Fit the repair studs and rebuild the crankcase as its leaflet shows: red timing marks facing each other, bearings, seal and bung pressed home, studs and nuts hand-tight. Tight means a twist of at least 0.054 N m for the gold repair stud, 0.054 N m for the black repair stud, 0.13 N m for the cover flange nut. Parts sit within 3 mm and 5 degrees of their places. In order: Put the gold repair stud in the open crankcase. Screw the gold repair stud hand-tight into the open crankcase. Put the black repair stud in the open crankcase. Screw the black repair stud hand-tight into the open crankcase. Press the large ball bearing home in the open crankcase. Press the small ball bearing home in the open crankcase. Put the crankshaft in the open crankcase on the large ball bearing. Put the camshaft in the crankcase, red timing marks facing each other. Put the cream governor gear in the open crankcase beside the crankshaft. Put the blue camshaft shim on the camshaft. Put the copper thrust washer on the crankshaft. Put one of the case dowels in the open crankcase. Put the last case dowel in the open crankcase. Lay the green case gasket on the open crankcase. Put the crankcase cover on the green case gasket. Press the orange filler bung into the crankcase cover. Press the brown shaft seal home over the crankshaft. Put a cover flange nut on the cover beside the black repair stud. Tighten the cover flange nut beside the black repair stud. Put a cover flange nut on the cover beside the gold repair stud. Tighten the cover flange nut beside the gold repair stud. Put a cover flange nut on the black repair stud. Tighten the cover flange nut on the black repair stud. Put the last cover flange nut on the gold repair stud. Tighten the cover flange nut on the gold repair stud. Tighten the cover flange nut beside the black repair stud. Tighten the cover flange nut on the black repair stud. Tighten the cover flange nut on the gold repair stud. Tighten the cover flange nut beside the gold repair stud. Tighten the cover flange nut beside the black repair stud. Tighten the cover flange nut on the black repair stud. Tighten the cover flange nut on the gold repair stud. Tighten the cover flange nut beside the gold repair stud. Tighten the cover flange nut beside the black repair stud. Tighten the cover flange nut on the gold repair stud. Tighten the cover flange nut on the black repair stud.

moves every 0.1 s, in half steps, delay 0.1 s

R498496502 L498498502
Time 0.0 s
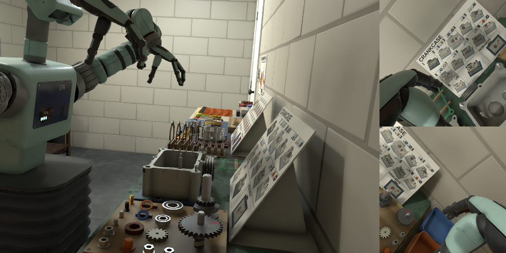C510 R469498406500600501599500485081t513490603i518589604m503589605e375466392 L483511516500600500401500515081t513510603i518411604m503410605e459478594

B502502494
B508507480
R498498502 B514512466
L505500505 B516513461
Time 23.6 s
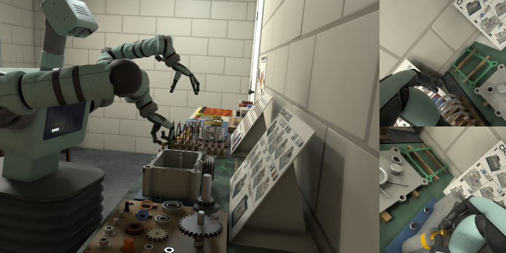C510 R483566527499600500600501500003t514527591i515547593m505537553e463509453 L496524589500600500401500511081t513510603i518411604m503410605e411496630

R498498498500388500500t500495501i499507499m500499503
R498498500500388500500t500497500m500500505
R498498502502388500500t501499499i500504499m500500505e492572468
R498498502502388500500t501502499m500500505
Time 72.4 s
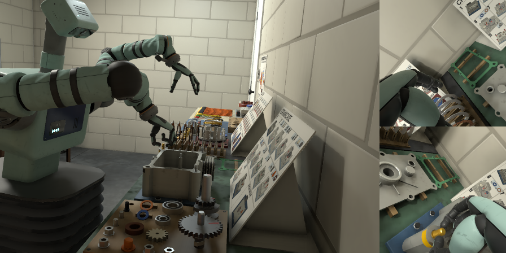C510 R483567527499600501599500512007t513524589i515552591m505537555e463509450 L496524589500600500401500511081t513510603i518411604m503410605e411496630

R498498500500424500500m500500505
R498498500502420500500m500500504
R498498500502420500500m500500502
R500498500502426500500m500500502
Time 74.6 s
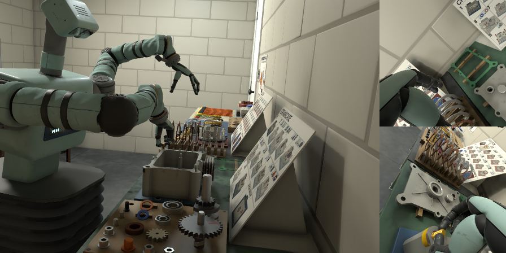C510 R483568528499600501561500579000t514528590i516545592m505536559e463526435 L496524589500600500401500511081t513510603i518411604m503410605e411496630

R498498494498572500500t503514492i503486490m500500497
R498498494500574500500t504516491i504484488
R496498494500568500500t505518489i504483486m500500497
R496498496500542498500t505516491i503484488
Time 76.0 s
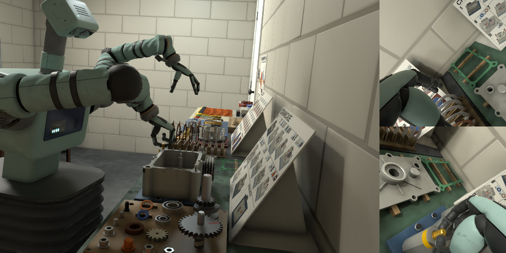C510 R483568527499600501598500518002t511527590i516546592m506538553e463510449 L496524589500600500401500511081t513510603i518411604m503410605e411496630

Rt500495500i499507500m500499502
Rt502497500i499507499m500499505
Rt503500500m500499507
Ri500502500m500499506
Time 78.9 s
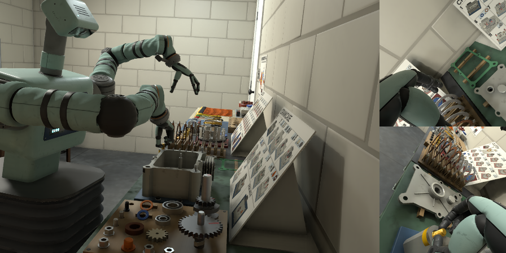C510 R483568528499600500553501585002t515526590i516546591m506536562e463527434 L496524589500600500401500511081t513510603i518411604m503410605e411496630

R498496496500516498500t502519488i502482485m500500497
R498496496500544498500t503520487i504480483m500500497
R500496494500564498500t505522486i505478482
R500496494500572500500m500500497
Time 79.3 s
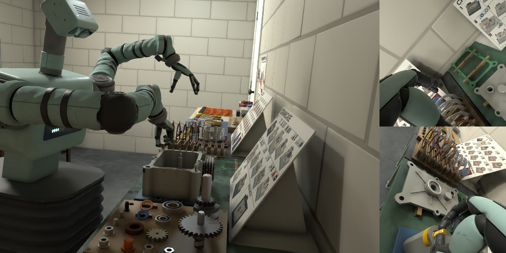C510 R483568528499600500565500576000t513529590i516546592m506536558e463524435 L496524589500600500401500511081t513510603i518411604m503410605e411496630

R500496494500574500500
R499498492500574500500
R497496492500556498500t506522485m500500498
R498496494500526498500
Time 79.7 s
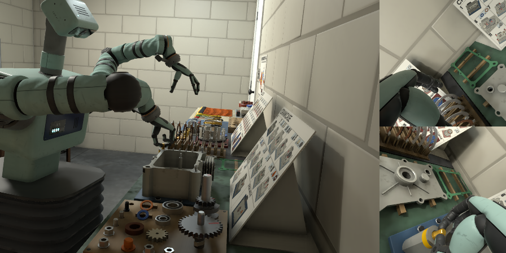C510 R484568527499600501595500530000t512529590i516545592m506536556e463513445 L496524589500600500401500511081t513510603i518411604m503410605e411496630

hold
Rm500501498
hold
R498496496
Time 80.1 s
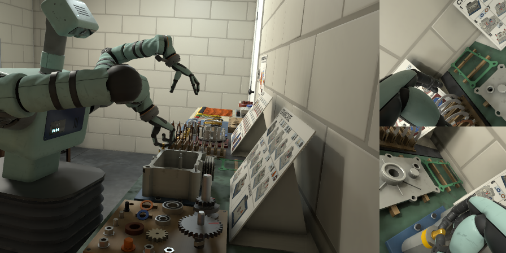C510 R484568527500600501598499519000t512529590i516545592m506537553e463511447 L496524589500600500401500511081t513510603i518411604m503410605e411496630

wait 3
Rt504514492i503486490
Rt501503499i501497499
Rt500499500i500501500
Rt500498500i500502500
Rt500498500i499503500
R496498500t500497500
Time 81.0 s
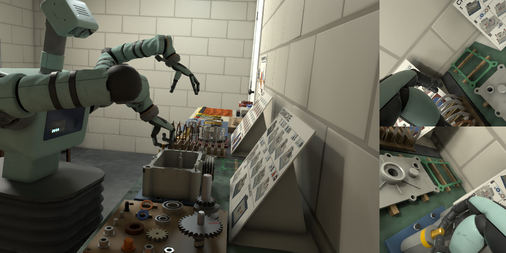C510 R484568526500600501598499519002t512527591i516546593m506537553e463510447 L496524589500600500401500511081t513510603i518411604m503410605e411496630

Rt500494500i499508500m500499503
Rt501495500i499508499m500499506
Rt502498500m500499507
hold
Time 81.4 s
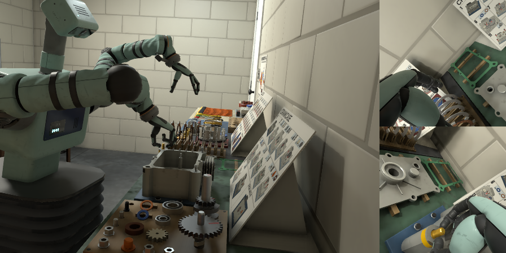C510 R483568527500600501598500519010t512522591i515553592m506536555e463511448 L496524589500600500401500511081t513510603i518411604m503410605e411496630

R498492498m500500504
R498480494
R495474478498496500500
R488480447498486500500m500500501
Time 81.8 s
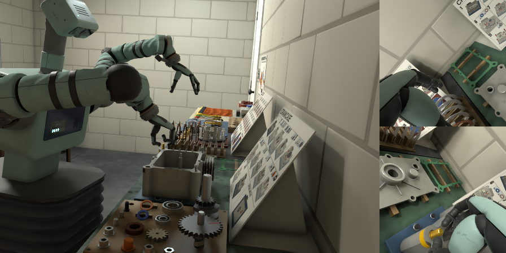C510 R484566526500600501598499519011t514523591i515556592m506536561e463509447 L496524589500600500401500511081t513510603i518411604m503410605e411496630

R484488419500478500500
R483494399500474500500
R485496391500472500500
R482498389498472500500
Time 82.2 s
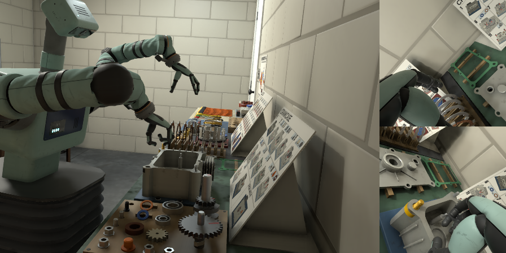C510 R481563510501600501594499534011t514523591i515556592m506536562e460511427 L496524589500600500401500511081t513510603i518411604m503410605e411496630

R481498391498472500500
R481498393498472502500
R479498393498472502500
R477500393498472500500
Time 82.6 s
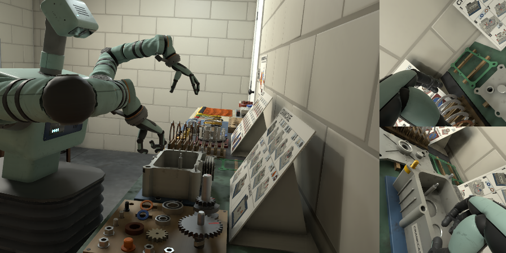C510 R477563487501600501585499553011t514523591i515556592m506536562e446516400 L496524589500600500401500511081t513510603i518411604m503410605e411496630

R479500391498472500500
R482498389500472502500
R485500391500472502500
R485508397498474502500
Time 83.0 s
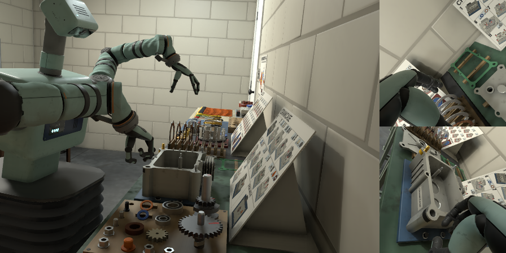C510 R472563463501600500571499570011t514523591i515556592m506536562e422518380 L496524589500600500401500511081t513510603i518411604m503410605e411496630

R486520417498478502500
R493538450500486500500
R497546478
R497534492
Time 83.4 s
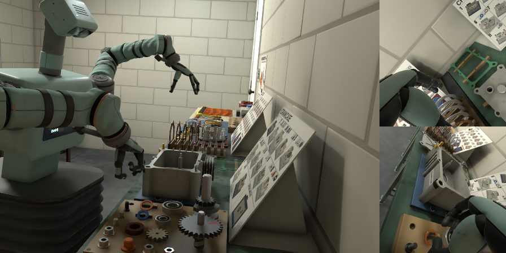C510 R470568446501600501559499580011t514523591i515556592m506536562e406518374 L496524588500600500401500511081t513510603i518411604m503410605e411496630

R498518498
R498506500
hold
hold
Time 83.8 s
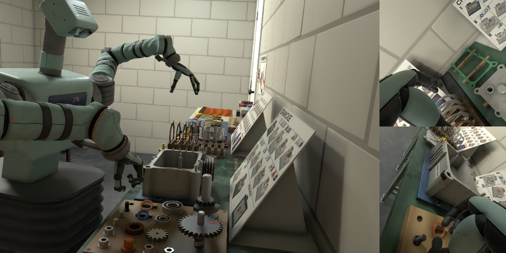C510 R470574445500600500559499581011t514523591i514556592m506536562e405521374 L496524589500600500401500511081t513510603i518411604m503410605e411496630

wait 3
R498496502
hold
hold
R498510500
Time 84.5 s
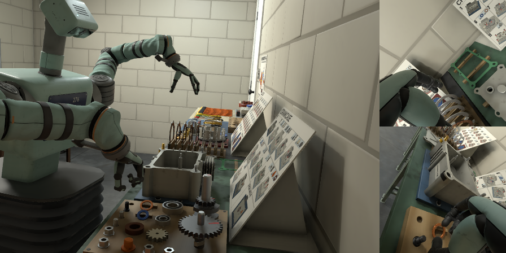C510 R470574445500600500559500581011t514523591i515556592m506536562e406521374 L496524589500600500401500511081t513510603i518411604m503410605e411496630

R496524502
R496536502500500502500
R496542500
R496536500
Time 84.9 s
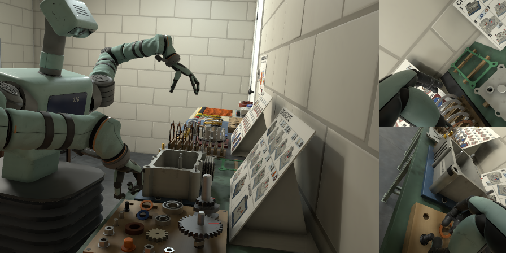C510 R469580445499600500559500581011t514523591i514556592m506536562e406524374 L496524589500600500401500511081t513510603i518411604m503410605e411496630

R496520500
R498508500
R498500500
hold
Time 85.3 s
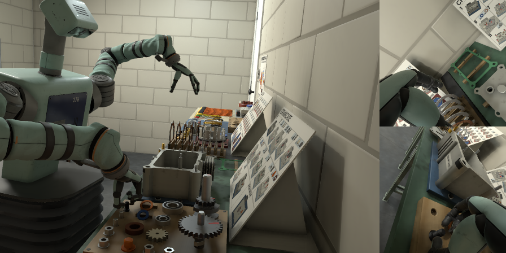C510 R469585445499600500559500581011t514523591i515556592m506536562e407527374 L496524589500600500401500511081t513510603i518411604m503410605e411496630

hold
R498498500t500503500i500497500
Rt500505500i500495500
hold
Ri501495500
Ri501495500
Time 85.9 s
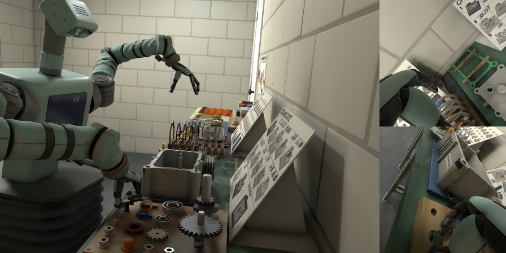C510 R469585445499600500559500581005t514526591i515552592m506536562e407527374 L496524589500600500401500511081t513510603i518411604m503410605e411496630

Rt501501500i501495500
Rt500502500i500495500
Rt500499500i500499500
Rt500501498i500498498
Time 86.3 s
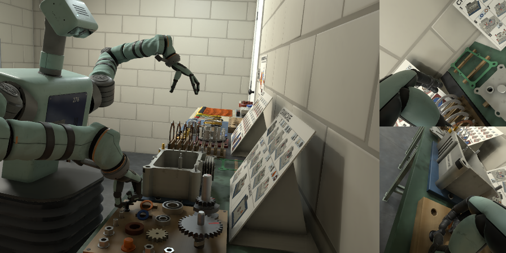C510 R469585445499600500559500581001t515528591i515547592m506536562e407527374 L496524589500600500401500511081t513510603i518411604m503410605e411496630

Rt501504497i501496497m500500498
R498496500m500500497
R498490500t501505498
R498484500m500500497
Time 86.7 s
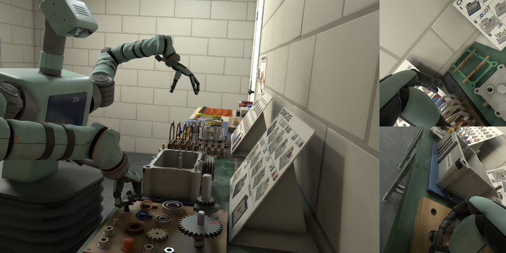C510 R469585445499600500559500581001t515528590i516546591m506536560e407527374 L496524589500600500401500511081t513510603i518411604m503410605e411496630

R498474500i501496499m500500497
R498468500t500504499
R498474500m500500497
R498484500
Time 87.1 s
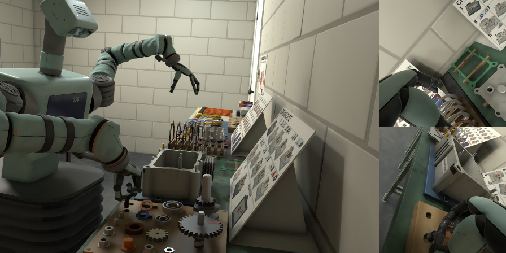C510 R469580445499600500559500581000t515528590i516546592m506536557e406524374 L496524589500600500401500511081t513510603i518411604m503410605e411496630

hold
R498496500i500496497m500501498
hold
hold
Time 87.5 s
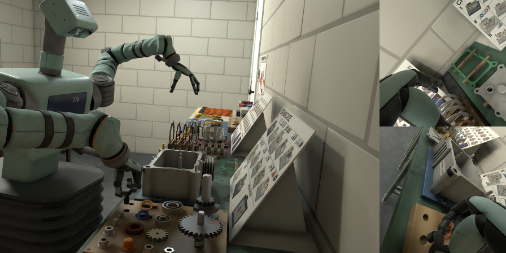C510 R469578445499600500559500581000t514528590i516546592m506536555e406523374 L496524589500600500401500511081t513510603i518411604m503410605e411496630

R498486500
R498470500
R498446502498496500500
R501426508498490500500
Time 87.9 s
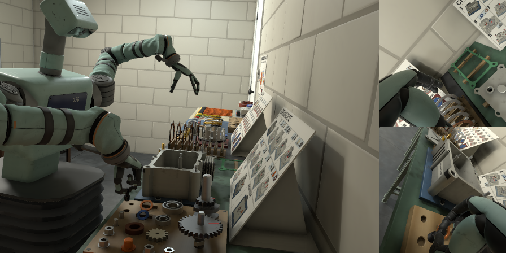C510 R469576445499600500559500581001t514528590i516546591m506537554e406522374 L496524589500600500401500511081t513510603i518411604m503410605e411496630

R503426520500476502500
R506436530500460502500
R507456538500452500500
R507474542502448500500
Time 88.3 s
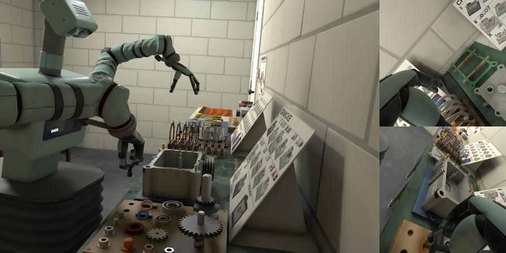C510 R470561449499600499543501590001t514528590i516546591m506537553e411517376 L496524589500600500401500511081t513510603i518411604m503410605e411496630

R507488542502446500500
R509496541500446500500
R507498542500446500500
R507496542500446500500
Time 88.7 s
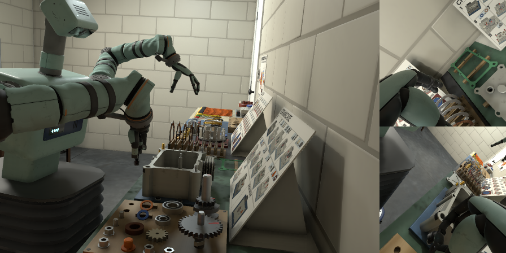C510 R473558459499600499503501600001t514528590i516546591m506537553e426521382 L496524589500600500401500511081t513510603i518411604m503410605e411496630

R507496542500446500500
R505498542500448500500
R505498542500448500500
R507498542500448498500
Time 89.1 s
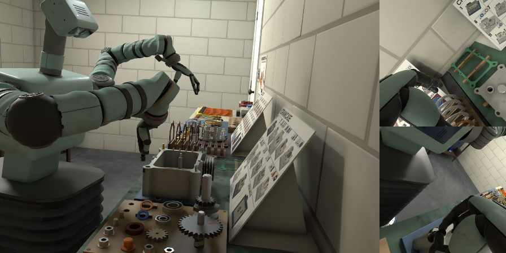C510 R475558468499600499462500593001t514528590i516546591m506537553e440524393 L496524589500600500401500511081t513510603i518411604m503410605e411496630

R507506538500452498500
R506512530500458500500
R501514516500474500500
R498514504
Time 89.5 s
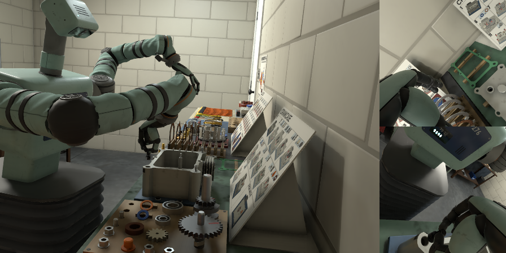C510 R477559476499600499431500572001t514528590i516546591m506537553e451525406 L496524589500600500401500511081t513510603i518411604m503410605e411496630

R498508496i500497499m500501499
Rt500502499i500498499m500500501
Rm500500502
Ri500498499m500499503
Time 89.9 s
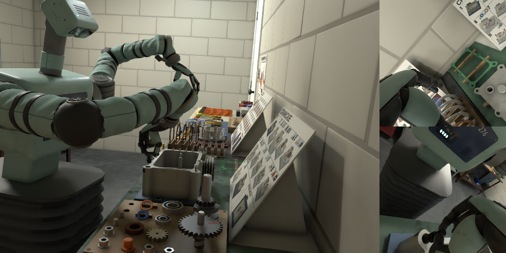C510 R477562477499600499428500570001t514528590i516546591m506538553e452527407 L496524589500600500401500511081t513510603i518411604m503410605e411496630

R498498500t500503499i500497499
R498502498t501504498i501496498
R496506496t501505498m500501499
R496508496502500500500i501495498m500501498
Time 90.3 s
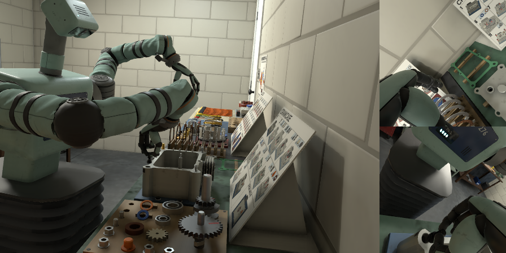C510 R477562477499600499429500570001t514528590i516546592m506537556e452527406 L496524589500600500401500511081t513510603i518411604m503410605e411496630

R498508498
R498506498m500500498
R498504498
R498504498
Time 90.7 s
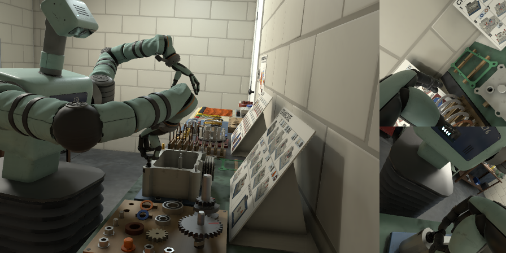C510 R477564477499600500428500570001t515528590i516546592m506538554e451529406 L496524589500600500401500511081t513510603i518411604m503410605e411496630

R498506498
R498496498t500506498i501494497
hold
hold
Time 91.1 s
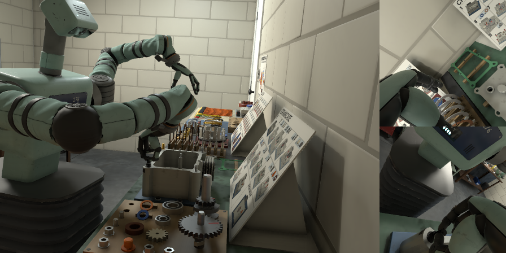C510 R477565477499600500428500570001t515528590i516546592m506538553e451529406 L496524589500600500401500511081t513510603i518411604m503410605e411496630

Rt501507497
Ri501494496
hold
hold
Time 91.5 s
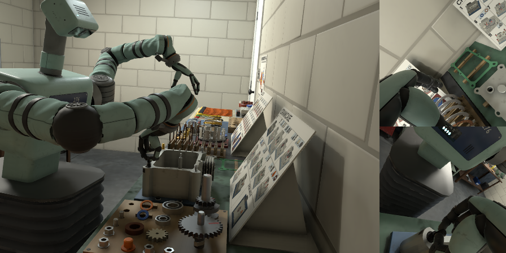C510 R477565477499600500429500570001t514528591i516546592m506538553e451529406 L496524589500600500401500511081t513510603i518411604m503410605e411496630

R498500500
hold
R498500498
hold
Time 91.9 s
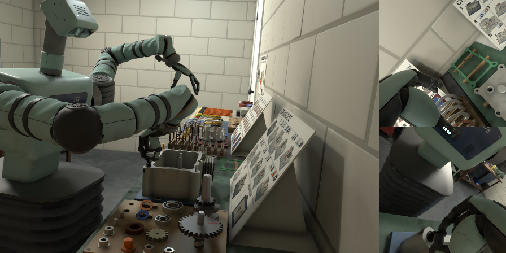C510 R477565477499600500429500570001t515528591i516546592m506538553e452529406 L496524589500600500401500511081t513510603i518411604m503410605e411496630

R498500498i501493496
hold
R498500498t500508497
hold
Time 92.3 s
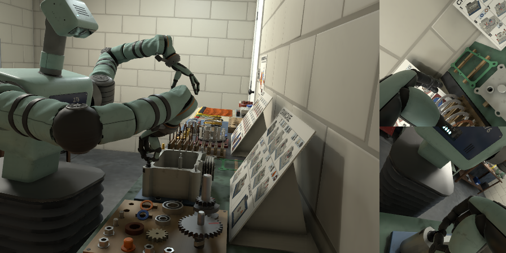C510 R477565477499600500429500570001t515528590i516546592m506538553e452529406 L496524589500600500401500511081t513510603i518411604m503410605e411496630

R498500498
Rt501508496i502492495
R498500498i502491495
R498500498
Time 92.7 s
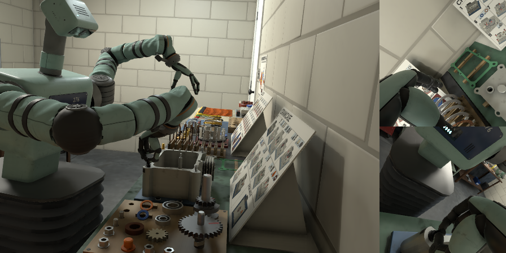C510 R477566477499600500429500570001t515529591i516546592m506538553e451530406 L496524589500600500401500511081t513510603i518411604m503410605e411496630

Rt500509496
R498500498
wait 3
R498498498t501510495i499490494
R500496498
